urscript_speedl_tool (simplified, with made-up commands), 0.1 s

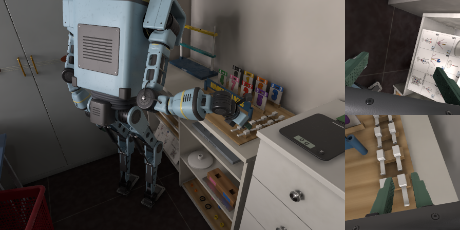R 298 572 791, 62 71 33, 46 0 -89, 30. L -475 994 1393, 46 80 38, 73 -58 36, 110. Base. Camera 1435, -1 55 84, 100 3 0

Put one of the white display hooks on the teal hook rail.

right: speedl(in_tool([0.000, 0.000, 0.000, 0.00, 0.00, 0.00]), a=5)
right: rq_move(186)
left: speedl(in_tool([0.000, 0.000, 0.000, 0.00, 0.00, 0.00]), a=5)
left: rq_move(0)
set_base([-0.006, 0.033, 0.01])
